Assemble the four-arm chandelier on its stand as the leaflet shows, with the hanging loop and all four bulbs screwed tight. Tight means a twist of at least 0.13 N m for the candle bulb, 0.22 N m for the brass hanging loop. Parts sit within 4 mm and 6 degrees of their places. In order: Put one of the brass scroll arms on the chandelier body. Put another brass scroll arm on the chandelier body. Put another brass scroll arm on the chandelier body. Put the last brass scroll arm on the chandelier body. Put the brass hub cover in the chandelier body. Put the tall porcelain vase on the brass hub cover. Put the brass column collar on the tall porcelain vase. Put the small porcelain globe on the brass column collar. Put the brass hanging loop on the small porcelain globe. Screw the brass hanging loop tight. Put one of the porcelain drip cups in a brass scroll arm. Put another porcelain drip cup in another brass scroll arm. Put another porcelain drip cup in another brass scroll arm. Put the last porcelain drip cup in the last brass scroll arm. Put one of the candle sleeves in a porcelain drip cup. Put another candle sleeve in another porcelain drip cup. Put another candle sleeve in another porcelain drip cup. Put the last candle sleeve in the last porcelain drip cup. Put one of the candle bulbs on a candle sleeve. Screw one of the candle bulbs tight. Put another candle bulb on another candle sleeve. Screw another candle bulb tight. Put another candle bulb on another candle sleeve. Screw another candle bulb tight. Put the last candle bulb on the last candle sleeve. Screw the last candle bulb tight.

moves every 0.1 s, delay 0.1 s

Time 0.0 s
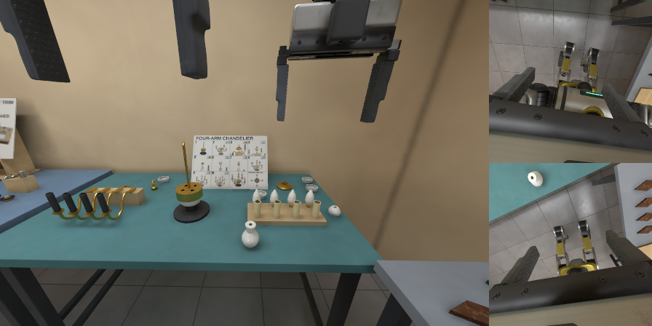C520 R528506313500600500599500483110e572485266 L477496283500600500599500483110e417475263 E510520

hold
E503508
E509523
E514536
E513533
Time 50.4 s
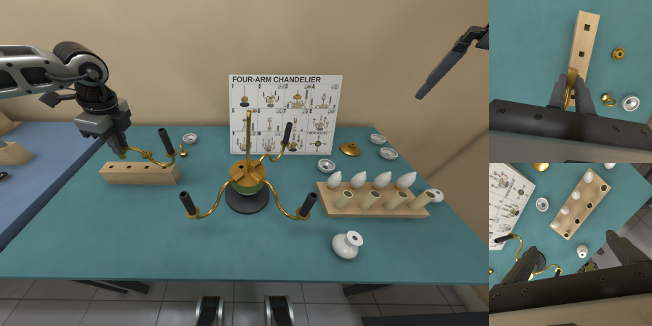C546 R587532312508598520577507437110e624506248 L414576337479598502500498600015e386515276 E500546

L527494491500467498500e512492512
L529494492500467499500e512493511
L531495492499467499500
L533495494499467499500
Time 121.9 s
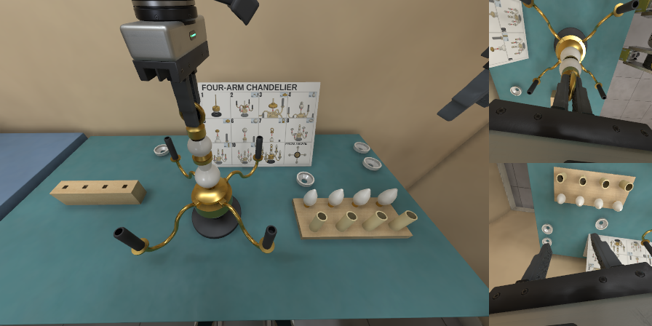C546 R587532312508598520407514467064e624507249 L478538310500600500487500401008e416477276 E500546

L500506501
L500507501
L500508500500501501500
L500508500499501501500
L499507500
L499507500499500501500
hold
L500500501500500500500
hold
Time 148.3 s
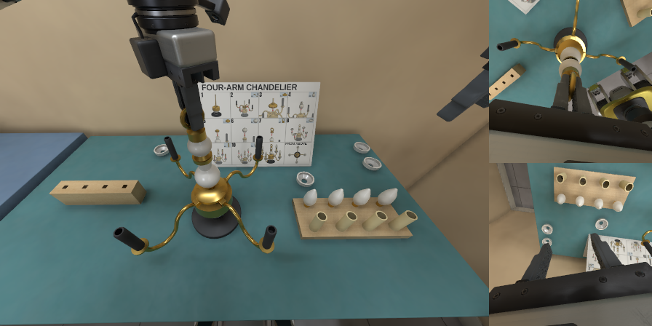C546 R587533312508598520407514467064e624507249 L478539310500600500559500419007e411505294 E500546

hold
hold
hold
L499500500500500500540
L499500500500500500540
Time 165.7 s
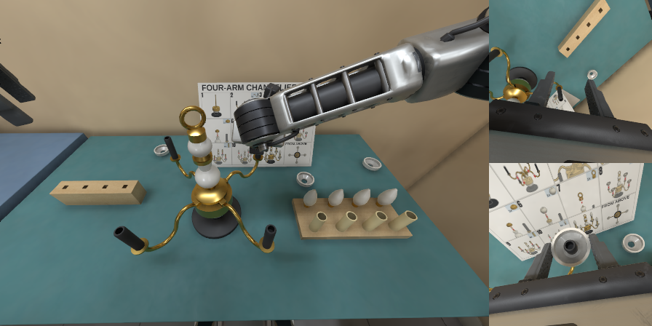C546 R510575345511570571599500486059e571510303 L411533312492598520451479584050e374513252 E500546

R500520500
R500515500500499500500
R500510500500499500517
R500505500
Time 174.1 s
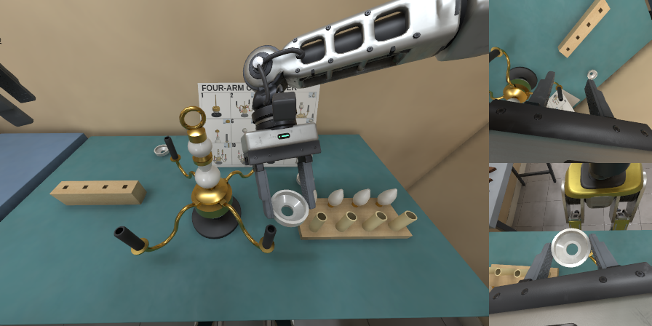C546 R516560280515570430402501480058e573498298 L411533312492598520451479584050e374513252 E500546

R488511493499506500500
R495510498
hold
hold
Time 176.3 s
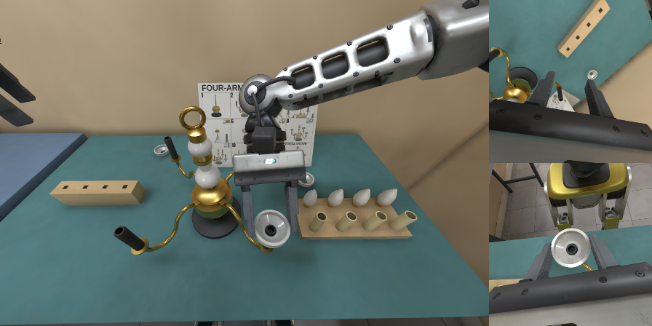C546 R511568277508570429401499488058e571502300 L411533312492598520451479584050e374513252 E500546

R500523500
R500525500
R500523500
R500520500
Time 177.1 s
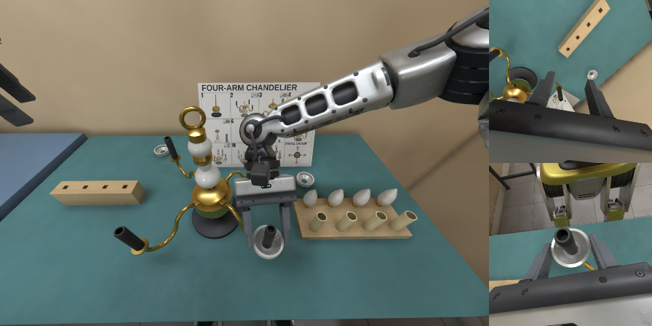C546 R511585277508570429401499488070e568511304 L411533312492598520451479584050e374513252 E500546

R500500500
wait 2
R499492507 L500508508500506501540
R499483514 L500518517500512503540
R502477520501500500500 L501529527500519505536
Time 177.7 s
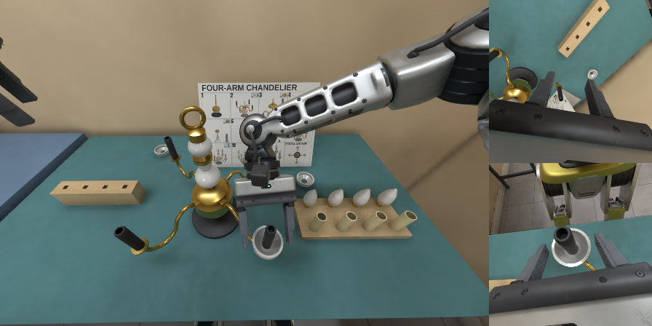C546 R511584278508570429401499488075e568511304 L411534313492598520454478586059e374513252 E500546

R509473522504499501500 L501536535501525506500
R524472521509498502500 L501540539501527507500
R538474519514497502500 L501541540501528508500
R545475516516496502500 L502541541500528509500e509502522
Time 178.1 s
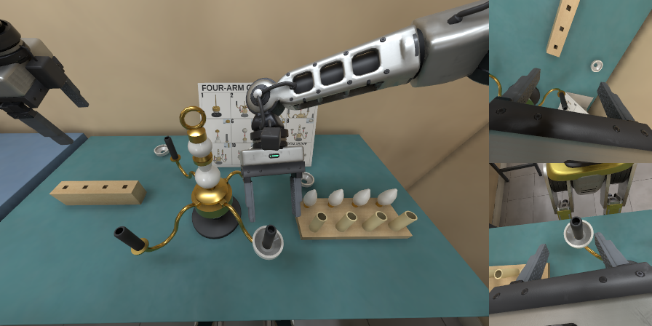C546 R516572287508575435401499486075e574504300 L411549327491597523488476596095e376515258 E500546

R547475515517496502500 L502542541500528509500e511502524
R548475516517496502500 L501542541501529509500
R548474516517496501500e540487461 L501542541501529509500
R548474516517495501500e537492460 L501541541500528510500
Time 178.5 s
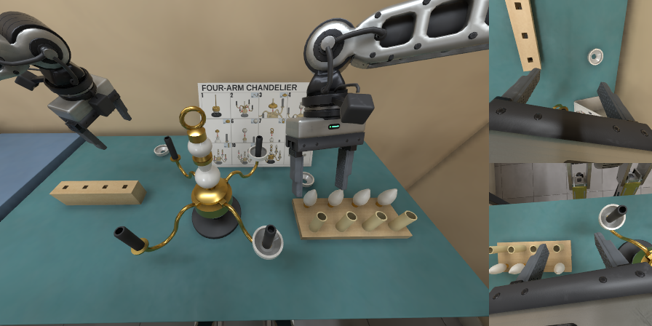C546 R536561294508590456402499481075e594495286 L412568345489596527532478592095e380517269 E500546

R548474516517495501500 L501541541500527510500
R548474516517496500500 L501542541500528510500
R548473516517496500500 L501541540500528510500
R548473517517495500500 L501538538500526510500
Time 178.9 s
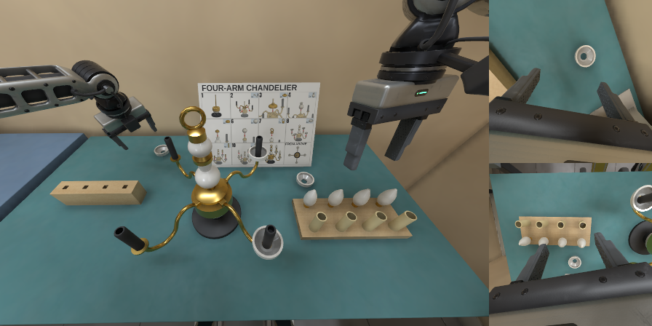C546 R557550301508598482403503475075e611495268 L412586363487594531570486570095e389523282 E500546

R547473517517495499500 L502535535500523510500
R545474516516496499500e517516472 L501526526500517507500
R540477514514496499500 L501516517500511504500
R530482510510497499500 L500507509501506502500
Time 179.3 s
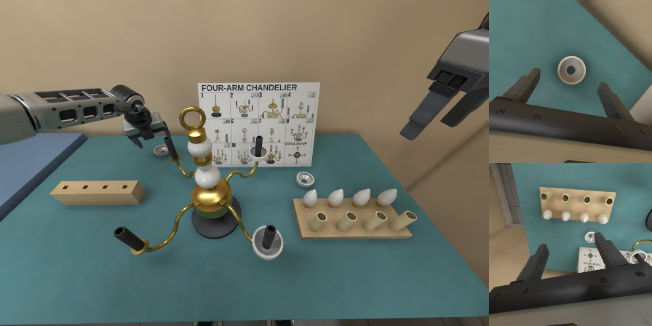C546 R578538308508599508405510470075e621502253 L413601377486593535591498542095e400531292 E500546

R520489507507498499500 L500502503501502501500
R509494504
R503498501501500499500
hold
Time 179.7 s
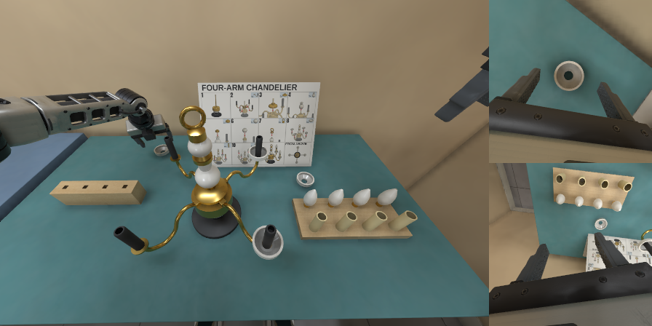C546 R587532312508598520406514468075e624507249 L413603380486592536593500537095e401532293 E500546

hold
L500508502500500500482
L499516503
L499523503
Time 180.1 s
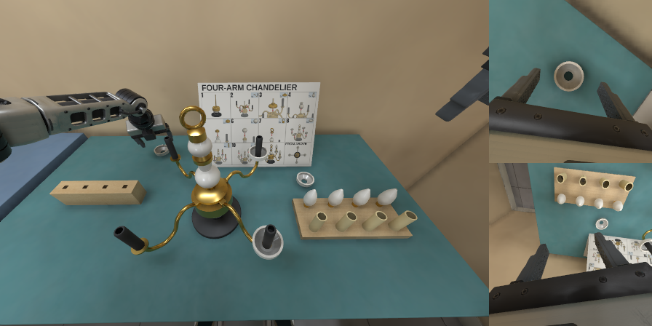C546 R587532312508598520406515468075e624507249 L413604380486592536593500537090e402533294 E500546

L498524503
L499521503
L499515503
L500507501
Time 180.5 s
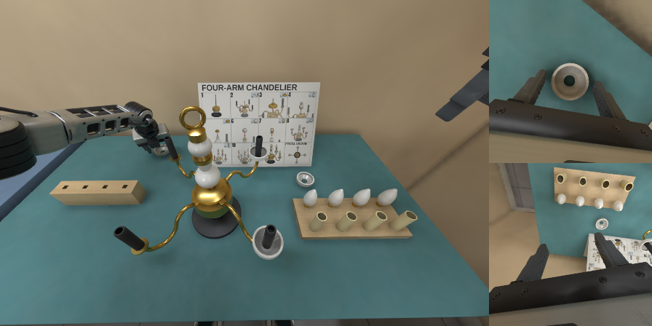C546 R587532312508598520406515468075e624507249 L412614382486592536593500537077e405539295 E500546

L500502500
hold
L500500500500499501460
L500500500500499501460
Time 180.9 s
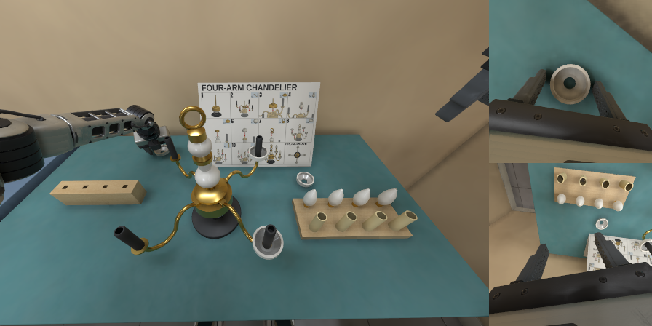C546 R587532312508598520406515468075e624507249 L412616382486592536593500537077e406540296 E500546

L500500500500500500460
L500500500500500500490
L500500500500500500490
L500500500500500500490
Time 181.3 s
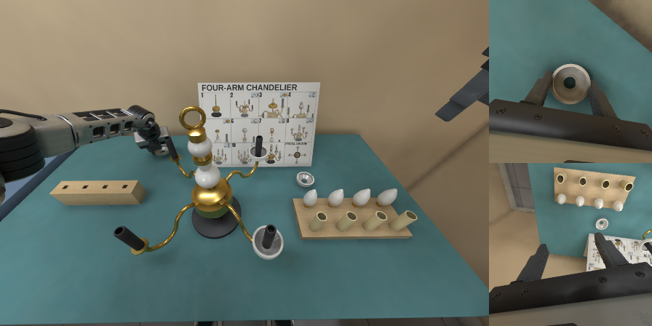C546 R587532312508598520406515468075e624506249 L412616382485592536592500538058e407540296 E500546

hold
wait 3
L500490500
L501478499500501500500
L507466493500502500500
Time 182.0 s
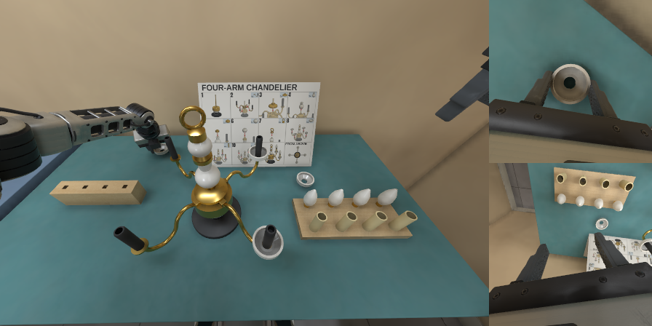C546 R587532312508598520406515468075e624507249 L412613382485592536593500538058e406539296 E500546

L514459487500503500500e482471490
L520458480500504500500
L524460475499506499500
L525461473499506499500
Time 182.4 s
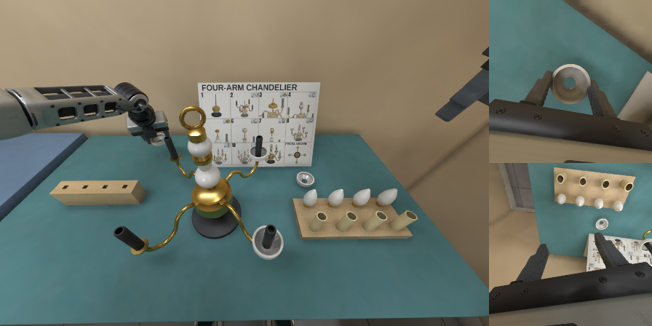C546 R587532312508598520406515468075e624506249 L419596375487592537595500533058e399528291 E500546

L526461473500506500500
L527461473500506500500
L527461473499506500500
L527461473499506500500
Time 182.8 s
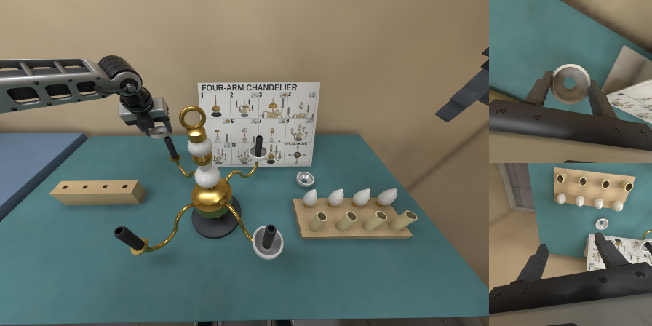C546 R587532312508598520406515468075e624506249 L430578363491592539597500524058e393519285 E500546

L527461474499507499500
L525465475499506500500e500482494
L523473477499505500500e501483495
L516491484499504500500
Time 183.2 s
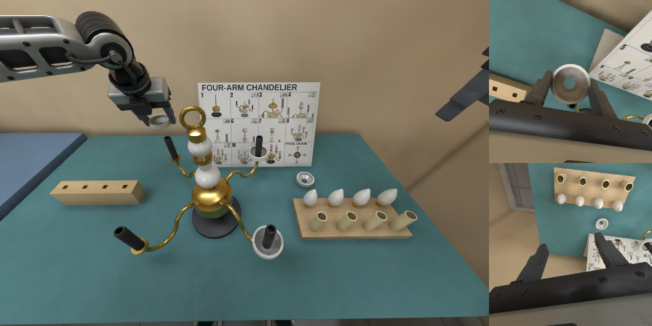C546 R587532312508598520406515468075e624506249 L441562352494592539599500515058e391512282 E500546

L508506492
L502509497
L501504499
hold
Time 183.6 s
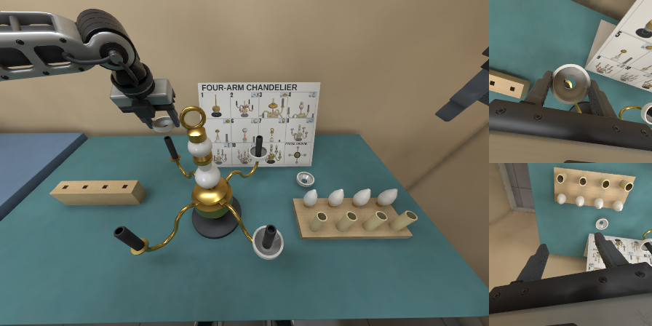C546 R587532312508598520406515468075e624506249 L444563348495592538599500512058e391510281 E500546

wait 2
L500500499
L501501497
L501502495
L501502495
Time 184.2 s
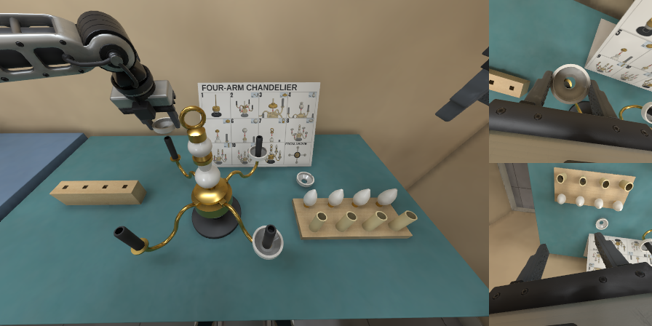C546 R587532312508598520406515468075e624507249 L445564348495592538599500512058e391510281 E500546

L501502495
L501502495
L500502496
L500502496
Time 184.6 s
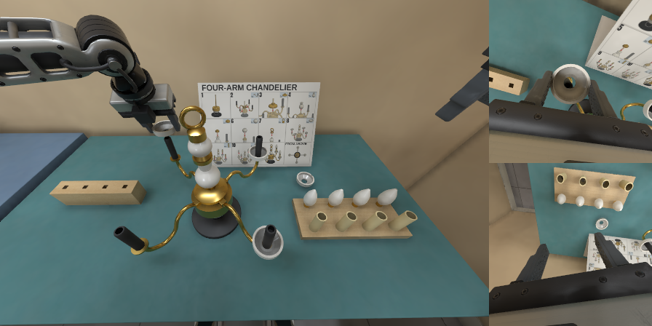C546 R587532312508598520406515468075e624507249 L445565345495592538599500512058e391511280 E500546

L501502495
L501502495
L501503497
L500504499
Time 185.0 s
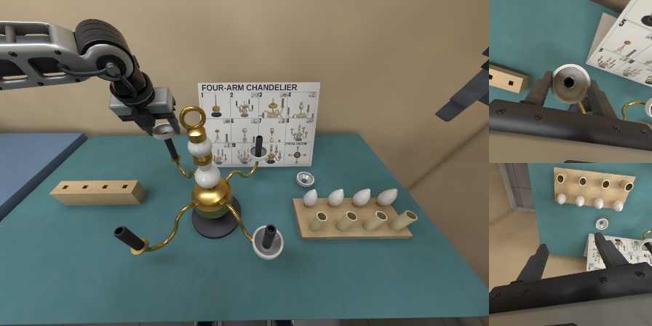C546 R587532312508598520406515468075e624507249 L445566343495592539599500512058e390511280 E500546

L500505500
L500505500
L500505500
L500505500
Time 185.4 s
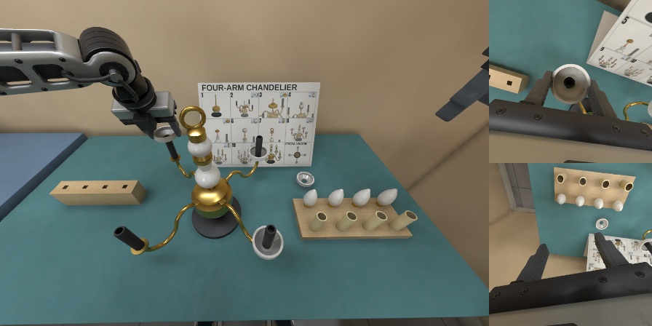C546 R587532312508598520406515468075e624507249 L446568343495592538599500512058e390512280 E500546

hold
L500501500
hold
hold
L500508500
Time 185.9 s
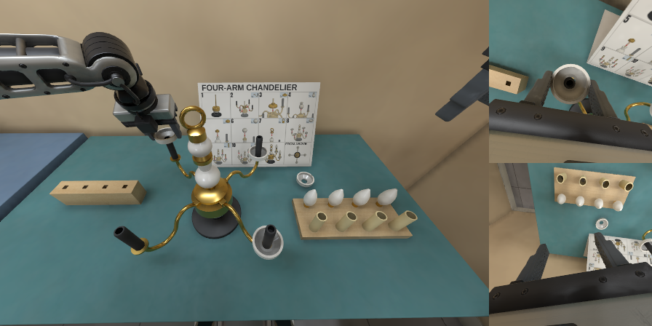C546 R587532312508598520406515468075e624506249 L446569343495592538599500512058e390513280 E500546

L500516500
L500522501
L500526500
L500524500
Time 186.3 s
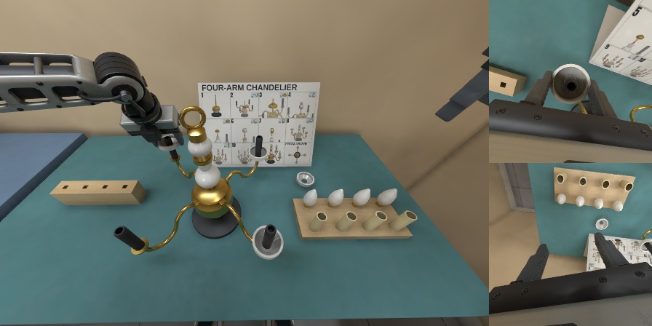C546 R587532312508598520406515468075e624507249 L446577343495592538599500512058e390515281 E500546

L500520500
L500515500
L500511500500500500518
L500506500
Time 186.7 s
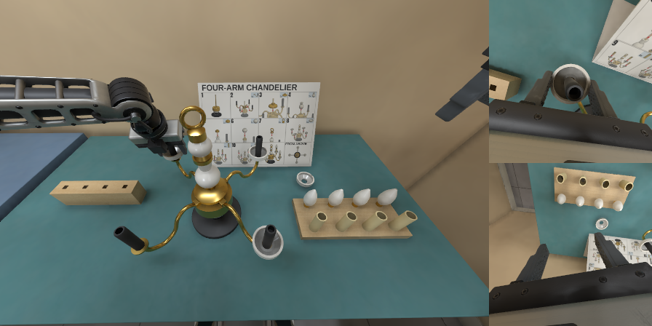C546 R587532312508598520406515468075e624506249 L446585343495592538599500512058e390519282 E500546

hold
hold
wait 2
L500489499
L500477498
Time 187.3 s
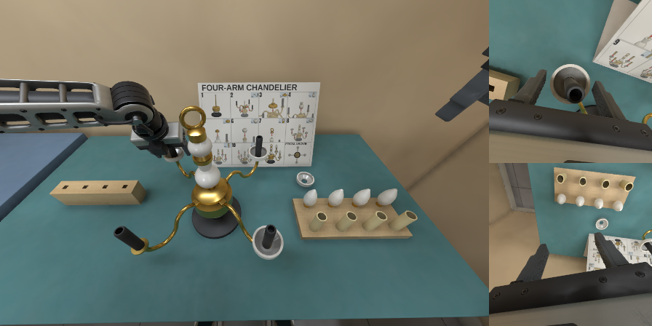C546 R587532312508598520406515468075e624507249 L446585343495592538599500512076e390520282 E500546

L500468498e499485495
L500464497e499483494
L496462495500498499500e497485491
L491462490499496499500
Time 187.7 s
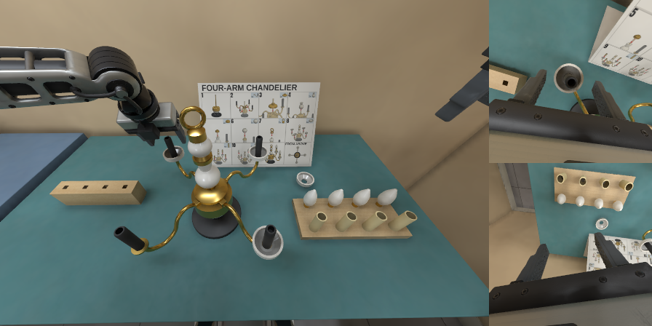C546 R587532312508598520406515468075e624507249 L445571342495592539599500512076e389514280 E500546

L480464482497491497500
L471465474496487496500
L466467470495484496500
L464468469495483496500
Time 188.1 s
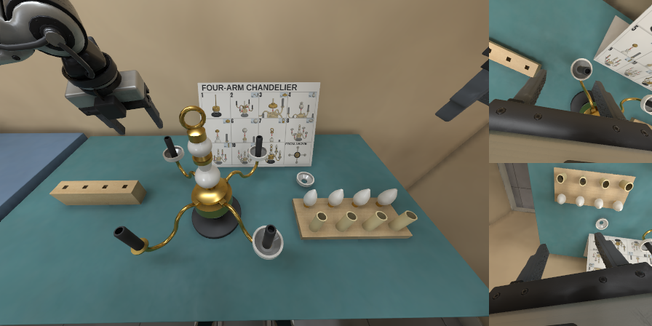C546 R587532312508598520406515468075e624507249 L436555333494594534596496528076e384510271 E500546

R500500500 L464468469495483496500
L464468469495483496500
L466469470495484497500
L469472473495485498500
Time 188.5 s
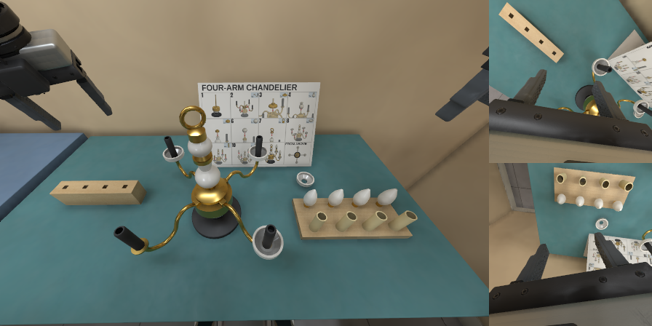C546 R587532312508598520406514468075e624507249 L420540319493596526586492551076e377511258 E500546

L477480481496489499500
L485487488498493499500
L493494494499496500500
hold
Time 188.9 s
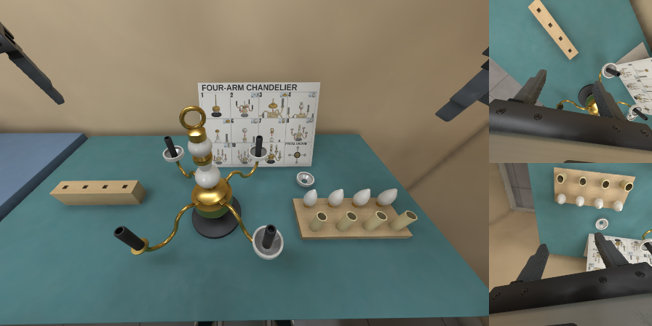C546 R587532312508598520406515468075e624507249 L411532312492597521577493563076e374513252 E500546

hold
hold
L499500500
B497500497
B490500489
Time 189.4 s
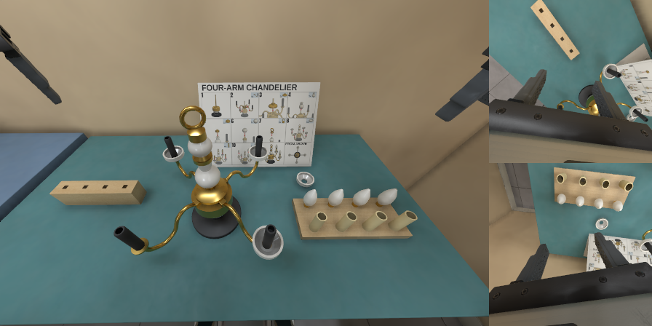C546 R587532312508598520406515468075e624506249 L411532311491598520577493564076e374513252 E500546

B479500477
L501499499 B467501465
R501499497 B457502454
L501499499 B449503445
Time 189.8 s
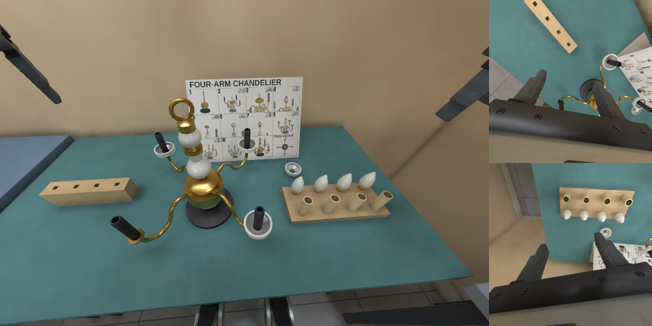C546 R587532312508598519406514468075e623506253 L411532311491598520577494564076e374513252 E500546

B442503438
B438503434
R501500499 L500500499 B436504431
B436505431
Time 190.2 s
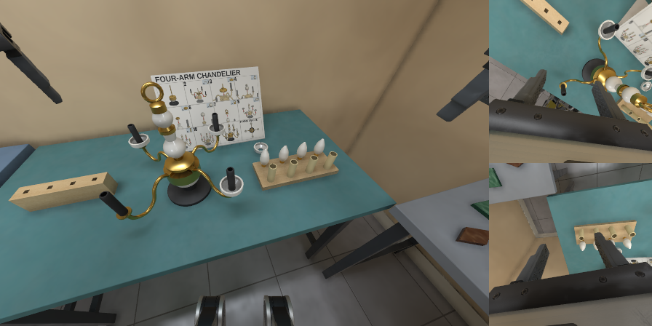C546 R588532311508598520406514468075e623507256 L411532312491598520577494564076e373512252 E500546

B438504433
B442504437
B448503443
B455502451
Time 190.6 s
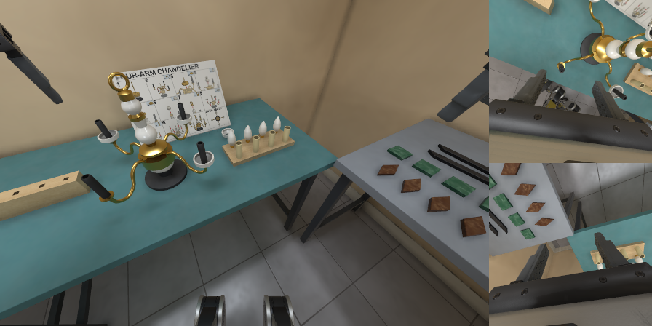C546 R588532311508598520406514468075e623507254 L411532312491597520577494564076e373512252 E500546

R499500501 B464501461
R499500501 B474501472
R498500502 L499501501 B486501484
L498501501 B496500496
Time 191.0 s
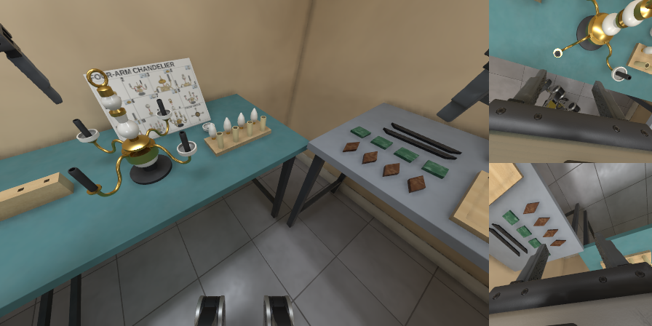C546 R588532311508598520406515468075e624507250 L411532312491597521577493564076e374512252 E500546

B500500507
B499500516
B497500525
R499500500 B496499534
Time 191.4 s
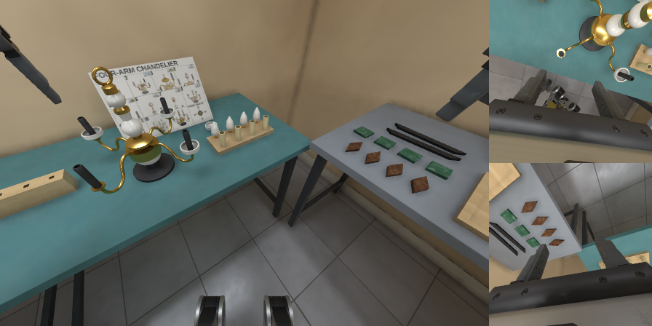C546 R587532312508598520406515468075e624507248 L411532311491597520577494564076e374513253 E500546

L500500499 B496499543
R500500501 B495500550
L499500499 B494500557
B493500563
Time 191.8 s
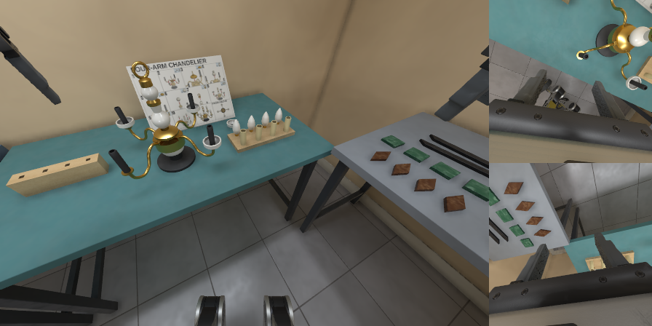C546 R587532312508598520406514468075e625506246 L411532311491598520577493564076e375513255 E500546

R499500500 L500500500500499500500 B493500569
L500500500 B493499573
L499500500 B493499576
B493499578
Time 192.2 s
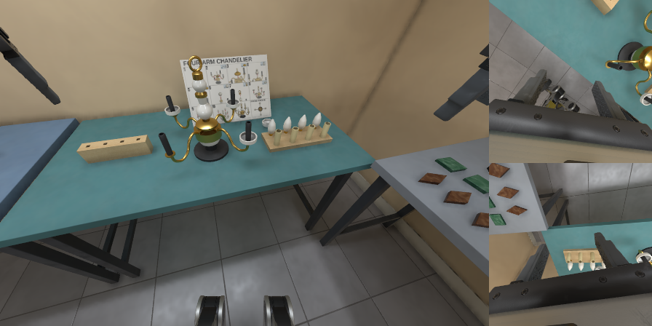C546 R587532312509598520406515468075e625506246 L411532311491598520576493564076e375513255 E500546

B493500579
B493500579
B492500579
B492499576
